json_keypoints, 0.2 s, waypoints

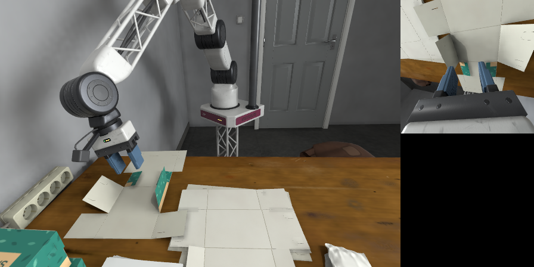R 903 554 118, -20 18 -96, 72 -64 -27, 44. Camera 1018 1030 403, -54 -73 -43, -78 62 -7
{"arm": {"points": [926.5, 532.6, 234.1, 879.6, 574.4, 126.9, 925.6, 532.9, 109.8]}}

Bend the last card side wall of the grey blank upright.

{"arm": {"points": [968.7, 499.1, 233.0, 919.2, 543.0, 127.9, 964.8, 502.0, 108.9]}}
